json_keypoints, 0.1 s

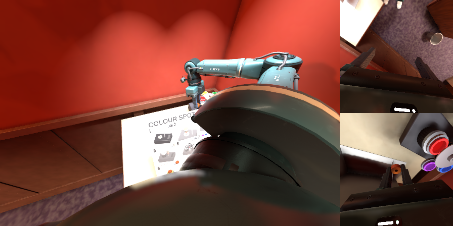R 281 -539 174, -29 -2 -96, 4 -100 1, 24. L 435 166 490, 0 0 -100, 0 100 0, 110. Base. Head -50 44. Camera 82 -62 584, 46 -55 -70, -77 -64 0
{"right": {"points": [315.6, -536.3, 288.7, 280.2, -516.8, 173.6, 282.1, -561.1, 174.0]}, "left": {"points": [434.5, 165.7, 609.8, 434.5, 230.6, 489.8, 434.5, 100.6, 489.8]}, "base": [0.0, 0.0, 0.000], "head": [-0.872, 0.772]}

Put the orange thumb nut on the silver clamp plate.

{"right": {"points": [310.6, -583.1, 308.5, 274.7, -578.0, 193.6, 276.4, -597.9, 193.9]}, "left": {"points": [434.5, 165.3, 609.9, 434.5, 230.3, 489.9, 434.5, 100.3, 489.9]}, "base": [0.0, 0.1, 0.000]}
